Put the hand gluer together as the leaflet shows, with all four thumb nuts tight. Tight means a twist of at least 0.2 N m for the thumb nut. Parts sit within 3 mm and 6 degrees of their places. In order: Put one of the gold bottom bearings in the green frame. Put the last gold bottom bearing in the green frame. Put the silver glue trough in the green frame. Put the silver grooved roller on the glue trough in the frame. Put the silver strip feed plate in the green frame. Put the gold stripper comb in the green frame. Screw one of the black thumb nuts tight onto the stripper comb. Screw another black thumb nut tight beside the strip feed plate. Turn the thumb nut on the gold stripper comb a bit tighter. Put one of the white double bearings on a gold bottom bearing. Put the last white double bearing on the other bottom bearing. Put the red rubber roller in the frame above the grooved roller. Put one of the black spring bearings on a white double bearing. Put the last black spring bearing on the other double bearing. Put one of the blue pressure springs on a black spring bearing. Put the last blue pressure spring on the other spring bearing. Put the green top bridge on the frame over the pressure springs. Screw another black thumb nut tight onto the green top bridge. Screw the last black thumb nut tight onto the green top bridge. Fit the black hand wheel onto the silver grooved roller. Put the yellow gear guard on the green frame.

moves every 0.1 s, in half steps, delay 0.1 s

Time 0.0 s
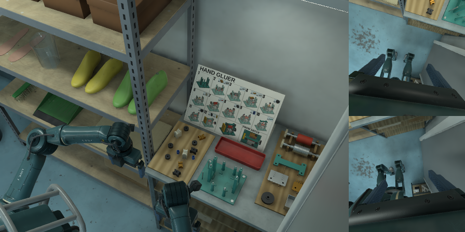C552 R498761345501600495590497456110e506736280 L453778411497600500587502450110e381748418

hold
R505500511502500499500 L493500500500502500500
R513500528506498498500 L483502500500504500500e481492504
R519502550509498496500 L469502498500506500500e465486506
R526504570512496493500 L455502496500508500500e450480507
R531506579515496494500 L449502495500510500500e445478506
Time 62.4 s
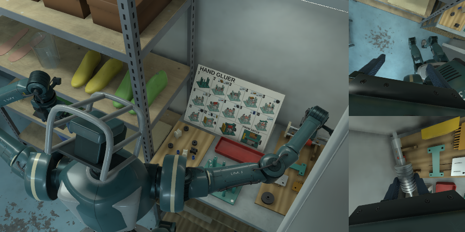C552 R632810465511595530462531413039e574761397 L392748439497600499589502454110e323726430

B505512497
B509519495
R496494501 B511526494
B513530493
B513531493
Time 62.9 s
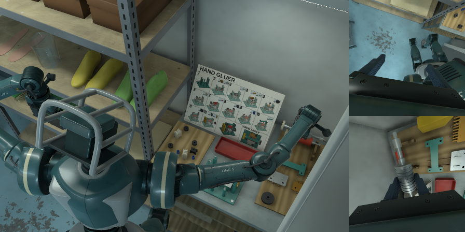C552 R623810467511595530460532414039e564761400 L382748446497600499588502452110e313726438

R500498500 B513529493
B511525494
B509519495
B505512497
hold
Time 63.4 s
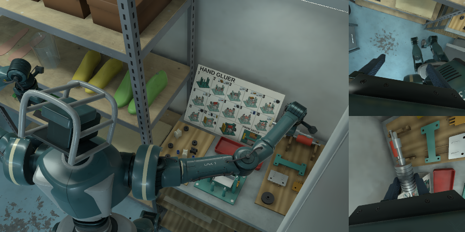C552 R613810471512595529458531415039e552761404 L372749454497600499587502450110e303726447

hold
hold
hold
hold
hold
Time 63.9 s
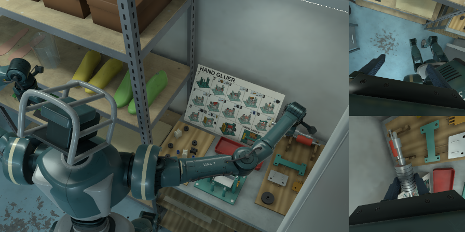C552 R613810470512595529458532415039e553761404 L372748453497600499587502450110e303726447

hold
R486496491498500501500
R466494480497500502500
R449494468494500505500
R436494460492500506500
R430494459492500506500
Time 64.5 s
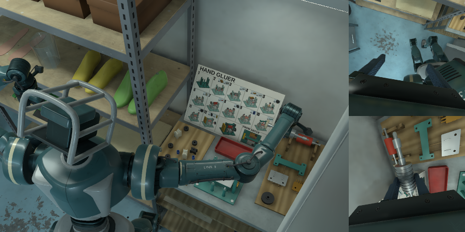C552 R605809465510596526457527414039e554758391 L372748453497600499587502450110e303726447

R430494459490500507500
R432492461490500507500
R433492462490500507500
R430492462490500507500
R427494462490500507500
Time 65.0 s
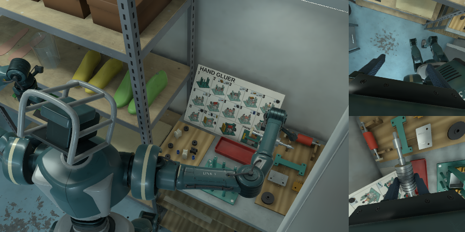C552 R587808455505598517456518412039e553750377 L372748453497600499587502450110e303726447

R427496462489500505500
R428496463491500504500
R430498465492500506500
R431500464492500506500
R433502462494500505500e488486469
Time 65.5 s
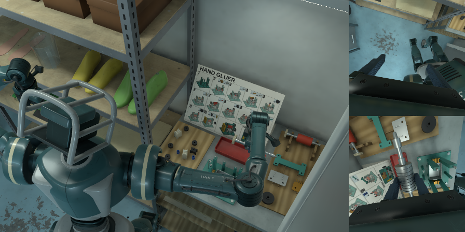C552 R567807444500600509456508411039e550743368 L372748453497600499587502450110e303726447

R433500462494500505500
R430498462492500506500
R430500462491500504500
R437508464492500503500
R446518467495500504500
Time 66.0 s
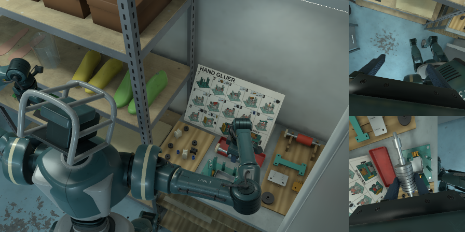C552 R549808434497600501455500411039e546739361 L372748453497600499587502450110e303726447

R465526479497500502500
R482526489
R495516496
R499504498
hold
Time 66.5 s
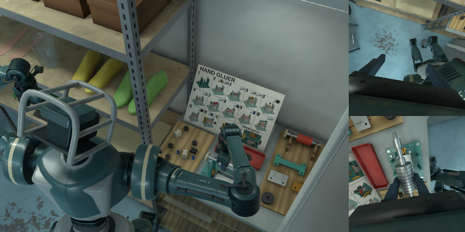C552 R542814430495600499455497411039e545738360 L372748453497600499587502450110e303726447

hold
R498504501
R498514504
R496524505
R496532505
R500534503
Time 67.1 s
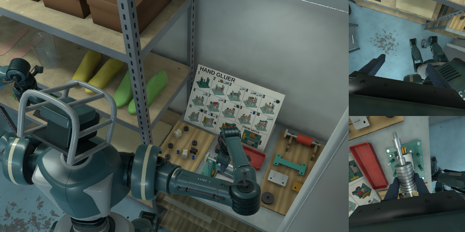C552 R541818431495600499455497411039e547739362 L372748453497600499587502450110e303726447

R500532500
R500532500
R498532501
R500532500
R499532498
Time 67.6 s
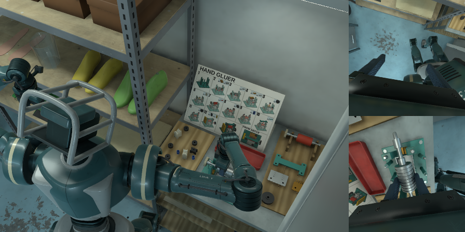C552 R541828431495600499455497411039e549741366 L372748453497600499587502450110e303726447

R499532498
R498532501
R500526500
R500516500
R500506500
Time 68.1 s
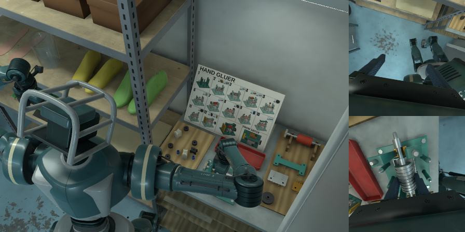C552 R541837431495600499455497411039e550743369 L372748453497600499587502450110e303726447

hold
hold
hold
R500500500
R502504499
R500508497
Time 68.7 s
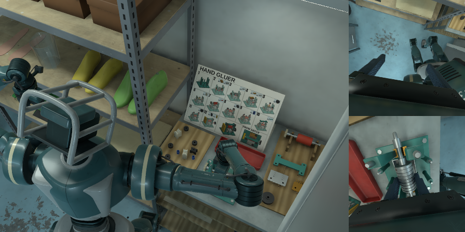C552 R542838431495600499455497411039e550744370 L372748453497600499587502450110e303726447

hold
R500500500
R500500500
R500502500498500501500
R500502500
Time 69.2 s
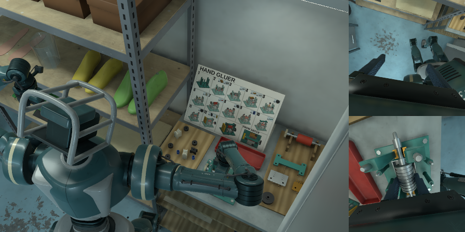C552 R542840431495600499455497411039e550744370 L372748453497600499587502450110e303726447

R500502500
R500504500
R500504500
R500502500
R500502500
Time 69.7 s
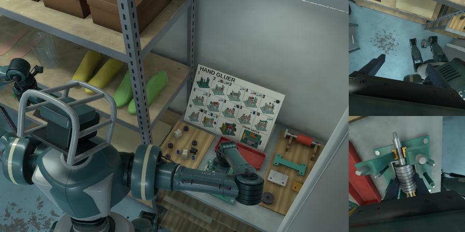C552 R542841431495600499455497411039e551745371 L372748453497600499587502450110e303726447

R498504501
R498504501
R498506501501500502500
R500498500500500500500
hold
hold
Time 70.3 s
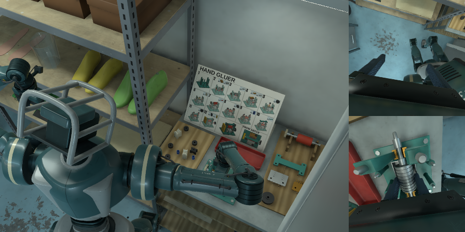C552 R542841431496600498455496411039e551745371 L372749453497600499587502450110e303726447

hold
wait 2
R500500500501500502514
R500500500501500502510
hold
hold
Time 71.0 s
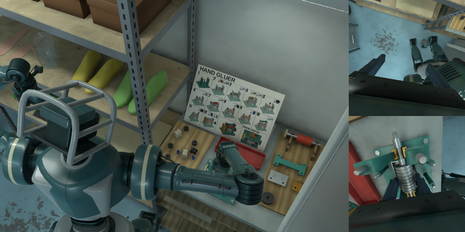C552 R542841431495600499455497411049e551745371 L372748453497600499587502450110e303726447

hold
hold
R500484500
R499462498
R499440498
R500424500
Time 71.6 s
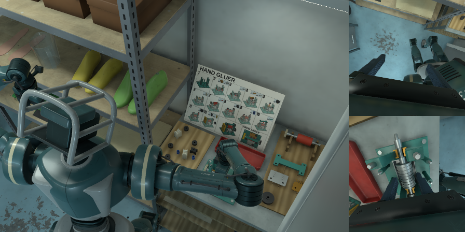C552 R542834431495600499455497411049e549742368 L372748453497600499587502450110e303726447

R498418501
R503420500500502500510
R521426502500514500500
R540440503501524502511
R547466503502530503500
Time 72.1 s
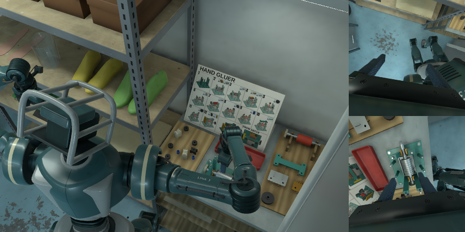C552 R546813431495600500447497415065e546737361 L372748453497600499587502450110e303726447

R544490503502532503504e499506496
R541502502504532502500
R540504503505532504505
R540502503505532504500
R541502502504532502505
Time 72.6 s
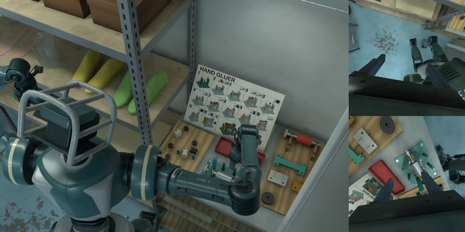C552 R557812433492600506424498435074e546738361 L372748453497600499587502450110e303726447

R540502500504532502500
R538504502507532502504
R538504502507532502500
R540504500504532502505
R543506501504532502500
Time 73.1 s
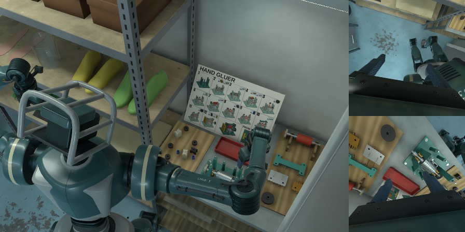C552 R568813435493599513408498461088e546738361 L372748453497600499587502450110e303726447

R543506501504532502503
R543506501504532502500
R541512502506532501500
R541522502506532501500
R542532499507532500500
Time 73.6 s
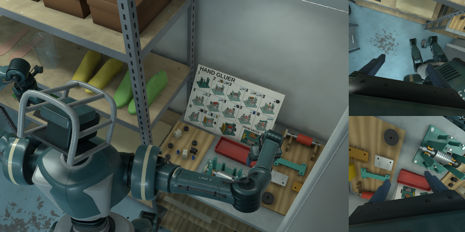C552 R579816436495598519401497490091e548740364 L372748453497600499587502450110e303726447

R543536498506532498500
R542536499506530498500
R543538501506532498500
R544538500506532498500
R543538498506532498500
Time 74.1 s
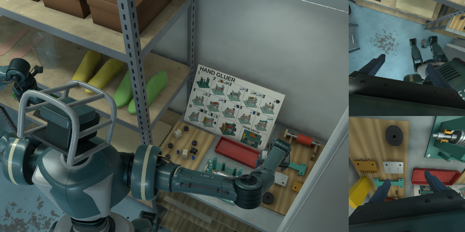C552 R592826437503597525402498520091e550744368 L372748453497600499587502450110e303726447

R542538499507530500500
R540544500506526498500
R536550498505522496500
R526548498503512498500
R517538500
